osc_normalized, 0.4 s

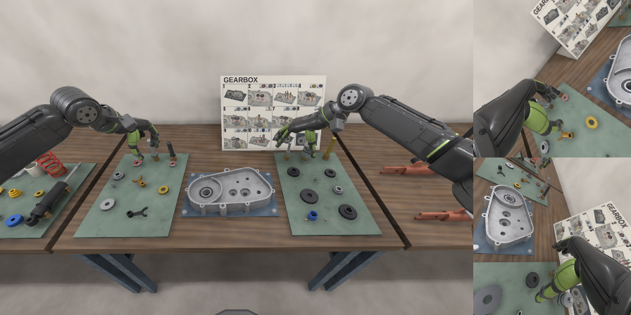R 585 -195 123, 0 0 -100, 49 87 0, 96, tips 15 -12 123, 21 106 124, 4 106 125, -13 107 122, -28 104 102. L 551 276 149, 0 0 -100, -94 33 0, 46, tips 15 -16 125, 23 -78 126, 6 -77 125, -10 -40 66, -22 -39 60. Base. Head 0 43. Camera 106 0 533, 73 0 -68, 0 -100 0

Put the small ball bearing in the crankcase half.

[0.000, 0.000, 0.000, 0.000, 0.000, 0.000, -1.00, 0.000, 0.000, 0.000, 0.000, 0.000, 0.000, 0.000, 0.000, 0.000, 0.000, 0.000, 0.000, 0.000, 0.000, 0.000, 0.003, -0.002, -0.014, 0.013, 0.001, 0.014, -0.04, 0.001, 0.020, -0.001, 0.000, -0.026, 0.003, 0.000, -0.022, 0.002, 0.000, 0.000, 0.000, 0.000, 0.000, 0.000, 0.000, 0.000, 0.000, 0.000, 0.000]
